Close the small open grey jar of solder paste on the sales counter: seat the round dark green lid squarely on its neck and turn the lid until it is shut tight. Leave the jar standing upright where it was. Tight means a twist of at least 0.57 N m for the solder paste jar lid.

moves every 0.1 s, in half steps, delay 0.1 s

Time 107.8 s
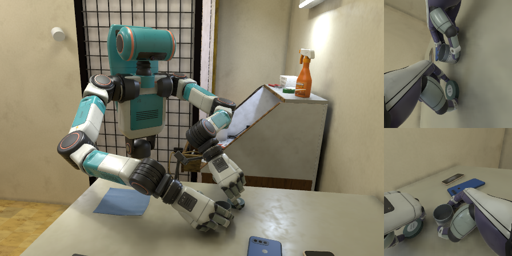C515 R522601407564562545557501418041t515516622i524573623m506573623r492530575l483531566e412576455 L534603428546588512476499597023t514485622i516424623m507468574r492472568l484470558e534556524

R502498501r500499496l501499496
Rm500493498r500499496l501500497
Rr500499496l501500497 Lm500499498r500499497
Rr500499496
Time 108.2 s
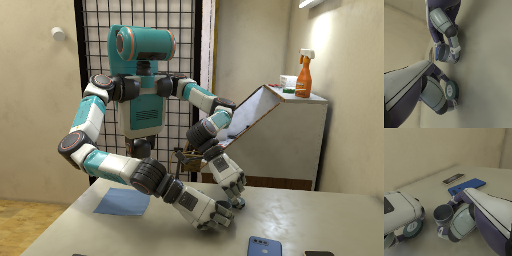C515 R523601408564562545557501418041t515516622i524572623m506572623r492529571l483530562e412576455 L535603428546588512476499597023t514485622i516424623m507468571r492472566l483469557e534556524

R498492503 L498488499
R494482508500498500500r500500496l500501499 L496470499
R490480520500494500500 L494444501
R483488534500490500500 L493424503
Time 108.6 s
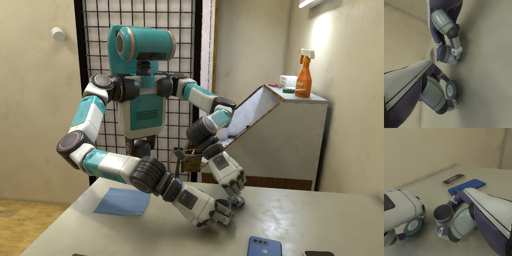C515 R522600408564562545557501418041t515516622i524572623m507572623r492528567l484530559e411576454 L534600428545588512476499597024t515484622i516424623m507468569r492471565l483469557e534555524

R480496542500488500500r500500497l500501499 L486422499500504500500
R481498536500490500500 L472440494500512500500
R486502527500492500500 L467462491500522500500
R490508517 L470480491500530500500e509488504
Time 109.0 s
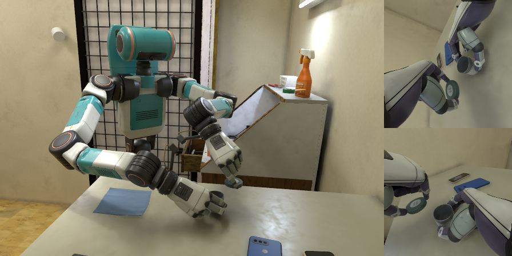C515 R518598416560562550563500423041t515516622i524572623m507572623r492529565l483531557e405577455 L531585427546588510480499598023t515484622i516424623m507468569r492471565l483469557e534549523

R493512513 L471490492500534500500e513492509
R497510508501498498500 L469496492500536500500
R499506502 L467500491500536500500
L471504492500534500500
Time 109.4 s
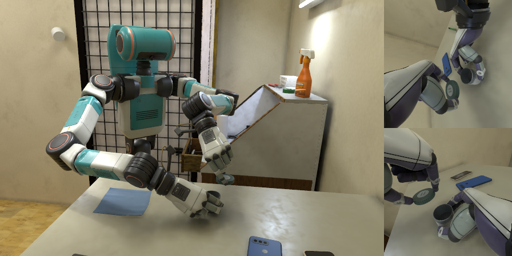C515 R517600419560562551565500424041t515516622i524572623m507572623r492529564l483531557e403578456 L524582425547588498505499600023t515484622i516424623m507468569r492471565l483469557e536547524

L474508491499532502500
L473514493499528502500
L476520492500518500500
L482526494
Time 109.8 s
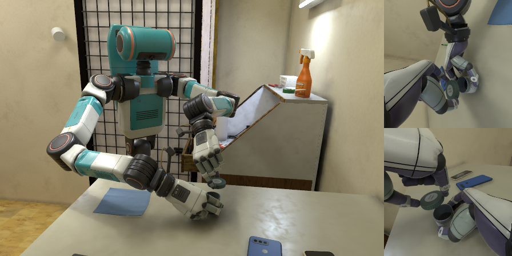C515 R517601419559562551565500424041t515516622i524572623m507572623r492529564l483531557e403578456 L518584422545588487529499596023t515484622i516424623m507468569r492471565l483469557e537549525

L491526496500502500500
L496520499
L497512500
hold
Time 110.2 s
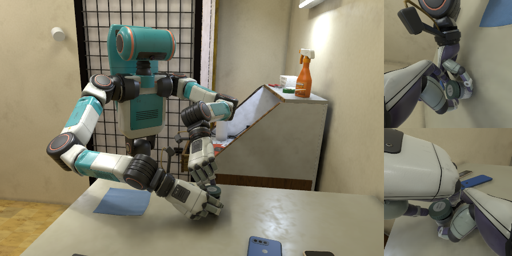C515 R517601419559562552565500424041t515516622i524572623m507572623r492529564l483531557e403578456 L515590421545588486532499595023t515484622i516424623m507468569r492471565l483469557e536552525

hold
hold
hold
hold
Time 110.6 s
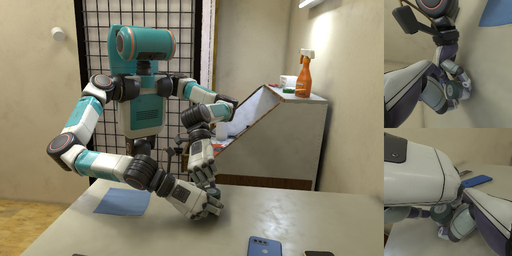C515 R517601419559562551565500424041t515516622i524572623m507572623r492529564l483531557e403578456 L515591421545588485533499595023t515484622i516424623m507468569r492471565l483469557e536553525

R499498502 L499498502
L500498503
hold
hold
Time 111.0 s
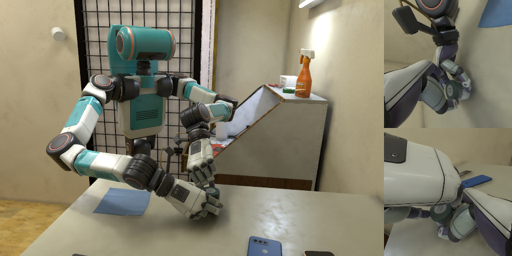C515 R516601419559562552565500424041t515516622i524572623m507572623r492529564l483531557e403578456 L515590421545588486532499595023t515484622i516424623m507468569r492471565l483469557e536553525

hold
L500500500
L498502499
L500506497
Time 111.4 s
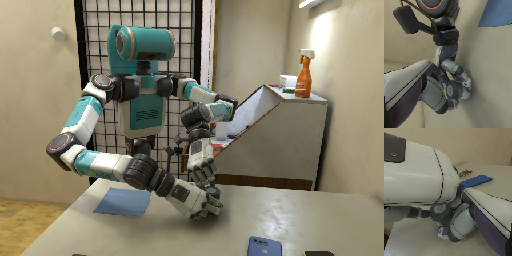C515 R516601419559562552565500424041t515516622i524572623m507572623r492529564l483531557e403578456 L515590421545588486532499595023t515484622i516424623m507468569r492471565l483469557e536553525

L501508498
hold
Rt502514498i500493499m499493499r500500498 L503502500
L504502495
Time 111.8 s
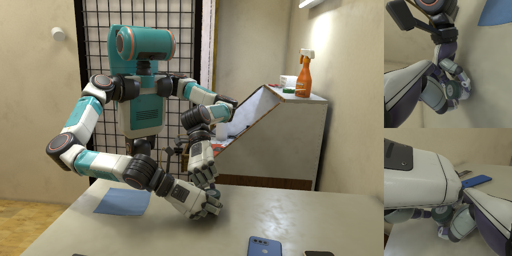C515 R516601419559562552565500424041t515516622i524572623m507572623r492529564l483531557e402578456 L515592420545588485533499595023t515484622i515424623m507468569r492471565l483469557e536553525

R502498501 L501504496
L496502499
L493502503
R499498502 L493500503
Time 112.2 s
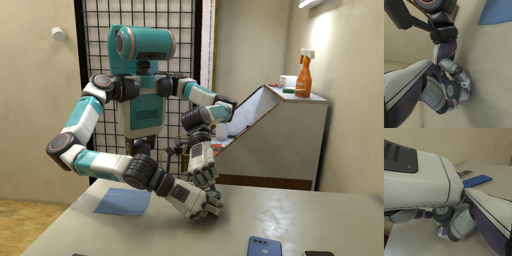C515 R516601419559562552565500424041t516516622i524573623m506572623r492528564l483531556e403578456 L515592420545588486532499595024t516485622i515425623m507468569r492471565l483469557e535553524

L496500505
L497502508
L500502507t501488498i501511499
L504500505t501492499i501507499m500500501
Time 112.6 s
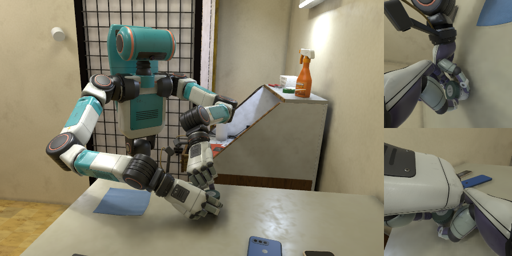C515 R516601419559562552565500424041t515515622i524571623m506572623r492528564l483531556e403578456 L515593421545588485532499595023t514484622i515424623m507468569r492471565l483469557e535554525

L505502504t501491499i501509499m500500502l500500502
L506502502t501490499i501511499l500500501
L506500499t501489498i501513499
L505502496t501488498i501515499m500500499
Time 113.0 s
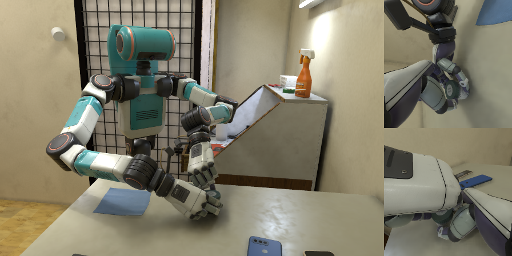C515 R516601419559562551565500424041t515515622i524571623m506571623r492528564l483531556e403578456 L515593421545588485533499595023t514484622i515423623m507468571r492471565l483469557e536554525

L504502495l501500500
L501502496
L498502499t501486497
L498502503
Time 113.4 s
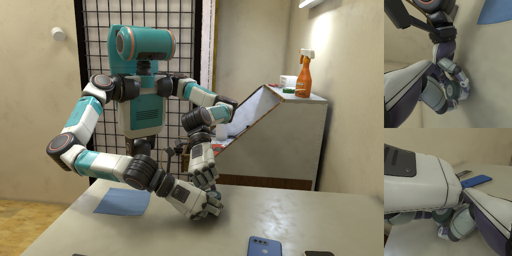C515 R517601419559562551565500424041t515516622i524572623m506572623r492528564l483531556e403578456 L516593420545588486532499595023t514485622i515424623m507468570r492471564l483469557e535554525

hold
L500502500
hold
hold
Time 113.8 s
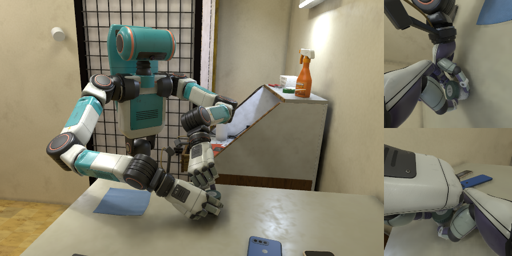C515 R516601419559562552565500424041t515516622i524572623m506572623r492528564l483531556e403578456 L515593421545588485532499595023t514484622i515424623m507468570r492471564l483469557e535554525

hold
Lt502487498
R500496503
L500502503500506500500
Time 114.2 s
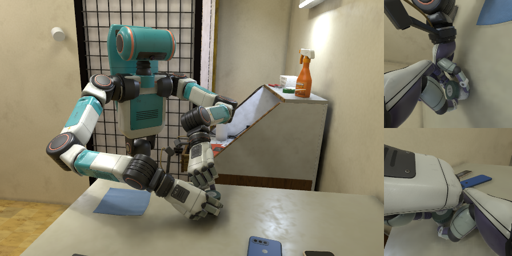C515 R516601419560562551565500424041t515516622i524572623m506572623r492528564l483531556e403578456 L515593420545588485533499595023t514484622i515424623m507468570r492471564l483469557e535554525

L502502504500518500500
L503502507500546500500
L505504511500570500500
L505504511500576500500
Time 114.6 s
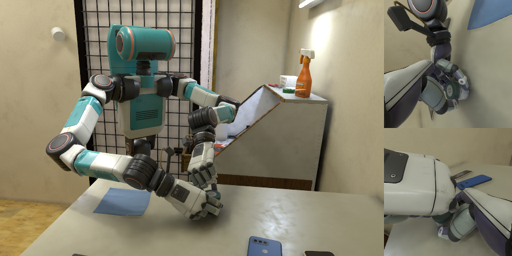C515 R516601419560562551565500424041t515516622i524572623m506572623r492528564l483531556e403578456 L515593421541588475555498584023t515484622i514424623m507468570r492471564l483469557e538554527

L506504509502574501500e513492509
L505502506502572501500e498494496
L509502504500574500500e477504481
L509504504499574502500
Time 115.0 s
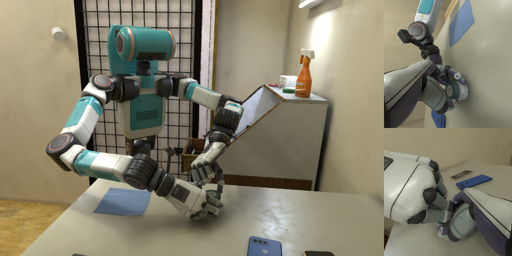C515 R517601419560562551565500424041t515516622i524572623m506572623r492528564l483531556e403578456 L516593422522588458590498543023t515484622i514424623m507468570r492471564l483469557e542554530

L505502504499554502500
L499504502
R499498502 L497504500502506501500t499487498
hold
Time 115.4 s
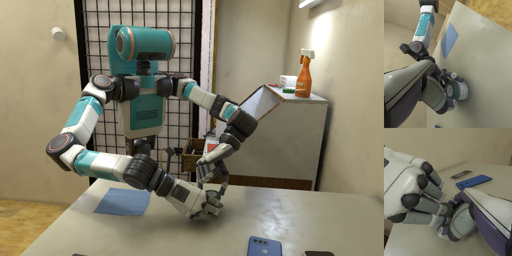C515 R516601419560562551565500424041t515515622i524572623m506572623r492528564l483531556e403578456 L517593422507588453599499513023t516484622i514424623m507468570r492471564l483469557e535554524

hold
L499502502500500500500t500488498i502512499
Rt502523494i498489498m500490496r499501500l501500502 L500502500500494500500t500495500i501506500r500500499
Rt503532490i498484497m500485494 L498506496500466500500t501500500i499500500r500500501
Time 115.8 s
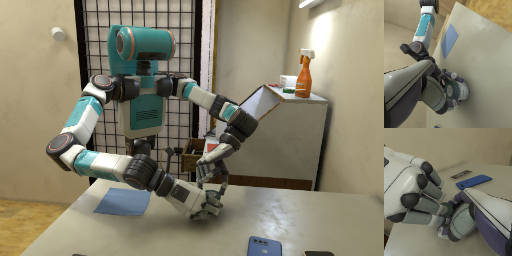C515 R516601419560562551565500424041t516515622i524572623m506572623r492528564l483531556e402578456 L517593422507588453599499514023t515484622i515424623m507468570r492471564l483469557e535554524

Rt503533490l501500501 L496508495501440498500t500501500i499500500r499500500
Ri498483496m500484494r500500498 L496508495500428500500t501501500i499500500r500500499
L497504493497428500500t501501500i501500500r500500499
L496500495497432500500t501502500i501500500e505500504
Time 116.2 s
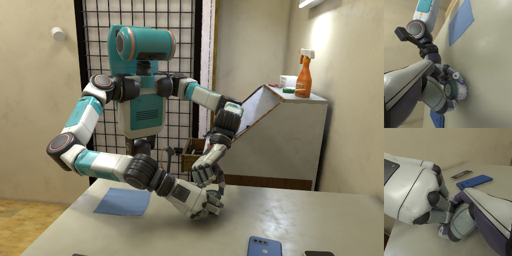C515 R517601419559562552565500424040t515517622i524572623m506572623r492529564l483531557e403578456 L517595421527588462584498555026t514485622i514421623m507468570r492471565l483469557e541554529

L495496496500428500500t501506500i501496500m500500503r500500502l500500502e489508492
L495496496500420500500i500494499r500500503l500501505
R497498500 L497496493498420499500t500503500m500499511r499498509l499499507
L499496494497446500500i500498499m500497513l500500507
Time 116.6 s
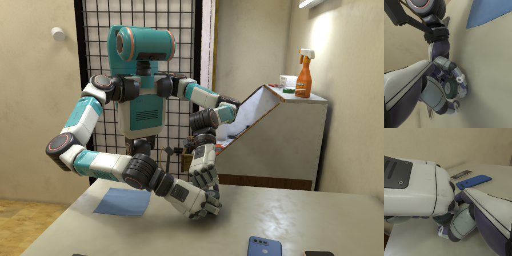C515 R516601419560562551565500424040t515516622i523571623m506571623r492529564l483531557e402578456 L516595421543588482541498591034t515491622i515416623m507468573r492471568l483470560e539554527

L501496498t500498500i500502500r499499505l500498508
L503498502498496499500t500497500m500497506r500499505l500498507
R502498501 Lt500497500r500499503l500499502
L497500500i500501500m500499502r500499502l500499502
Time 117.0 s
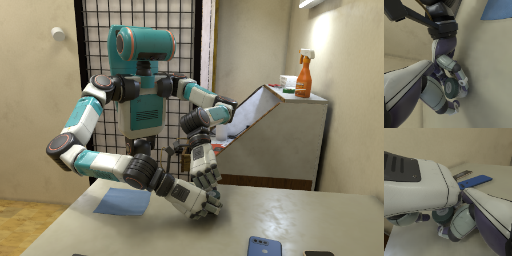C515 R516601419559562552565500424040t515516622i523571623m506571623r492529564l483531557e403578456 L517594421546588488525500597033t515489622i515416623m507464585r492469576l482468568e535554524

Ll500500502
R497500500 L497498500
Li500505500
L497498500502502501500t500496500i500508500
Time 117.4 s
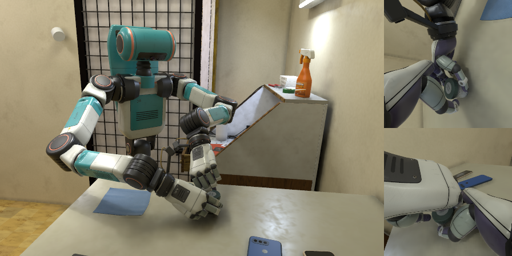C515 R516601419559562551565500424040t515516622i523571623m506571623r492529564l483531557e403578456 L516594421546588488526500597032t515487622i515417623m507464587r492468578l482468570e535554524

Lt500493500i500504500
R500498500 L500498503500502500500t500490500i500502500
Lt500501500i500504500
L500500500500502500500t501495499i501513500m500501498r500501498l501500499
